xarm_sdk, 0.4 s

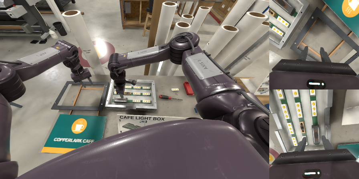R 474 -33 1011, 0 0 -100, -94 34 0, 55. L 606 202 1037, -10 -3 -99, -25 97 0, 42. Base. Head -17 57. Camera 125 -20 1590, 51 -16 -84, -29 -96 0
right.set_servo_cartesian([474.1, -33.3, 1011.3, -179.9, 0.1, -109.8])
right.set_gripper_position(424)
left.set_servo_cartesian([606.3, 201.8, 1036.7, -179.9, -6.0, -165.7])
left.set_gripper_position(328)
base.move(0.0, 0.0, 0.0)
head.move(-16.8, 57.2)

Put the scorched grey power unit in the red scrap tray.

right.set_servo_cartesian([473.5, -21.9, 994.6, -180.0, 0.1, -109.8])
right.set_gripper_position(377)
left.set_servo_cartesian([606.1, 201.6, 1036.9, -179.9, -6.1, -165.7])
base.move(-0.1, 0.3, 0.0)
head.move(-17.1, 57.2)
